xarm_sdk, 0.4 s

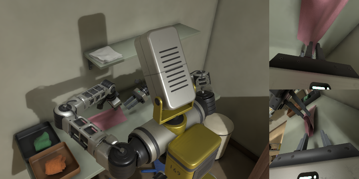R 479 -138 52, 12 91 -41, 94 -23 -23, 42. L 487 -51 82, 20 -28 -94, 98 1 20, 12. Base. Camera -303 468 917, 61 -52 -60, -65 -76 0
right.set_servo_cartesian([478.5, -137.8, 52.0, -150.2, -62.1, 49.4])
right.set_gripper_position(323)
left.set_servo_cartesian([487.0, -51.1, 82.0, 167.9, 15.9, 87.5])
left.set_gripper_position(91)
base.move(0.0, 0.0, 0.0)

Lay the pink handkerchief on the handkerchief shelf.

right.set_servo_cartesian([474.4, -132.2, 54.5, -140.2, -60.5, 39.2])
left.set_servo_cartesian([479.9, -50.3, 86.5, 166.4, 16.2, 87.4])
left.set_gripper_position(48)
